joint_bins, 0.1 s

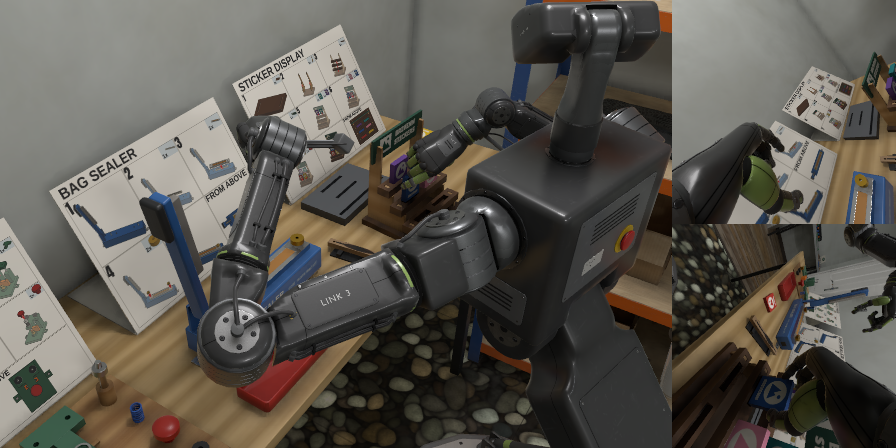R joints 28 46 -26 132 67 -70 -57, 413 -118 128, 62 10 -78, -16 99 -1, 30, tips 15 15 124, 15 74 125, 6 45 62, -10 43 56, -22 42 51. L joints 63 78 -37 132 75 -60 24, 439 235 299, 39 -11 -91, -78 48 -39, 41, tips 15 -8 124, 14 -85 125, 6 -43 74, -10 -41 66, -21 -39 60. Torso joints 381. Base. Camera -406 836 946, 60 -53 -60, -67 -75 0

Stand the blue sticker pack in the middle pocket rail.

127 128 128 128 127 129 127 40 128 128 128 128 128 128 128 128 128 128 128 128 128 128 128 128 128 128 128 128 128 128 109 128 128 128 128 128 128 128 128 128 128 128 128 128 128 128 128 128 128 128
